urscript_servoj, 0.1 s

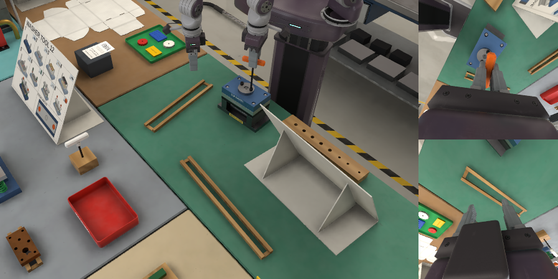R joints 3 15 49 94 1 22 -134, 396 -205 1032, 0 1 -100, 76 65 0, 60. L joints -28 13 30 106 0 31 -51, 359 29 1109, 0 0 -100, 98 20 0, 15. Torso joints 877. Base. Camera 1384 559 1974, -55 -39 -74, -57 82 0
servoj([0.0491, 0.2628, 0.8507, 1.6362, 0.0128, 0.3890, -2.3449]) # right
rq_move(91) # right
servoj([-0.4903, 0.2259, 0.5222, 1.8544, 0.0024, 0.5374, -0.8834]) # left
rq_move(214) # left
set_torso([0.877])
set_base([0.000, 0.000, 0.0000])

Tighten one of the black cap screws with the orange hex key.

servoj([-0.4954, 0.2240, 0.5227, 1.8561, 0.0006, 0.5379, -0.4229]) # left
rq_move(254) # left
set_base([0.000, 0.000, 0.0001])
